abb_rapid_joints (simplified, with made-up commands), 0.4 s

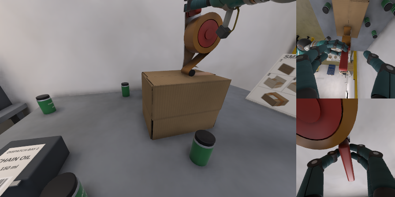R joints 92 72 -88 126 -18 -57 18, 580 -135 1189, 94 32 11, -31 94 -11, 16, tips 0 -17 145, 12 15 146, -12 18 147. L joints 111 37 -53 52 -69 91 64, 555 -10 1270, 9 -56 -83, 97 24 -6, 86, tips 0 52 145, 12 -51 146, -12 -51 146. Torso joints 485. Base. Head 0 26. Camera 200 0 1072, 90 0 -44, 0 -100 0
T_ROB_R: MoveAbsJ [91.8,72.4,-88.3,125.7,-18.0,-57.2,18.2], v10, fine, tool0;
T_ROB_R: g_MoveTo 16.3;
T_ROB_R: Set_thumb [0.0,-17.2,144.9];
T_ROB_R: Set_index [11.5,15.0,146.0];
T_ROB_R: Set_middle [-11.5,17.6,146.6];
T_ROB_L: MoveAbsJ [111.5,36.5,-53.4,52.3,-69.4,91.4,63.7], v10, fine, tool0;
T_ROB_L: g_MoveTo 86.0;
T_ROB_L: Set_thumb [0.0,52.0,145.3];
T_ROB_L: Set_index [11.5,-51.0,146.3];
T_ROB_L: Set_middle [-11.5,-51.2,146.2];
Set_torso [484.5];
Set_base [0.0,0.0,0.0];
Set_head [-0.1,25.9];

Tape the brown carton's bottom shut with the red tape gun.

T_ROB_R: MoveAbsJ [94.6,63.4,-88.7,127.1,-13.2,-66.8,11.0], v150, fine, tool0;
T_ROB_R: g_MoveTo 1.4;
T_ROB_R: Set_thumb [0.0,4.6,134.8];
T_ROB_R: Set_index [11.5,1.3,140.7];
T_ROB_R: Set_middle [-11.5,-3.6,137.7];
T_ROB_L: MoveAbsJ [114.0,35.9,-53.1,48.5,-68.8,93.6,62.6], v50, fine, tool0;
T_ROB_L: g_MoveTo 85.7;
T_ROB_L: Set_thumb [0.0,51.8,145.4];
T_ROB_L: Set_index [11.5,-51.1,146.3];
T_ROB_L: Set_middle [-11.5,-50.8,146.3];
Set_base [0.0,-0.2,0.0];
